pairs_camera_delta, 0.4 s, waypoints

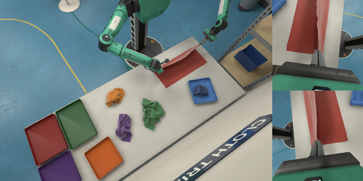R 204 -186 1248, 36 0 93, 53 83 -20, 2. L 594 -432 1336, -43 47 77, -52 -82 22, 2. Base. Camera 2015, -1 -35 -94

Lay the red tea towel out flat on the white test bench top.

R: position x=+61 y=+105 z=+16 rotation rx=+17.0 ry=-9.8 rz=+3.7 grip=-2 | L: position x=+58 y=+102 z=+17 rotation rx=+17.9 ry=-10.5 rz=+3.5 | base forward=+0 left=+0 turn_left=+0.0
